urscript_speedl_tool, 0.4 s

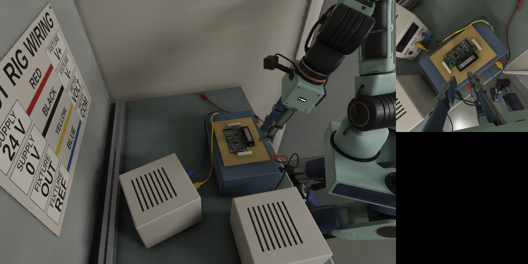R 162 448 442, -30 95 7, 24 0 97, 30. Base. Camera 1447, -3 71 70, 100 4 0

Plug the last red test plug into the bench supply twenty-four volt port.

speedl(in_tool([0.156, 0.169, 0.057, -0.18, 0.00, 0.54]), a=5)
rq_move(199)
set_base([0.000, 0.000, 0.000])
